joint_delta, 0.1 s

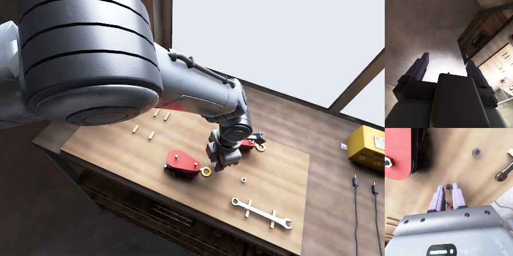R joints -5 112 -57 79 -31 31 -20, 195 -774 44, 0 0 -100, -96 -27 0, 21. L joints 129 -3 -115 66 -83 46 153, 527 -7 349, 0 0 -100, 0 -100 0, 94. Torso joints 548. Camera -86 -631 632, 57 -10 -82, -5 -99 9

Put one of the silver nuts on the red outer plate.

R497493502496501495499500
